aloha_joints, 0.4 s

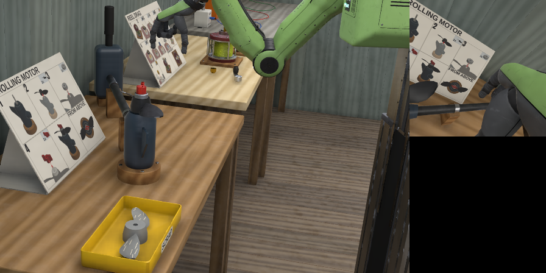R joints 28 17 118 -111 25, 538 -273 338, 2 0 -100, 88 -47 2, 53, tips 15 0 124, 15 93 125, 7 44 74, -10 40 66. Torso joints 808. Base. Camera 687 1431 726, -15 -92 -36, -99 13 7
[0.490, 0.290, 2.054, -1.944, 0.428, 0.55, 0.015, 0.000, 0.124, 0.015, 0.093, 0.125, 0.007, 0.044, 0.074, -0.010, 0.040, 0.066, 0.808, 0.000, 0.000, 0.000]

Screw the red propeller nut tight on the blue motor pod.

done
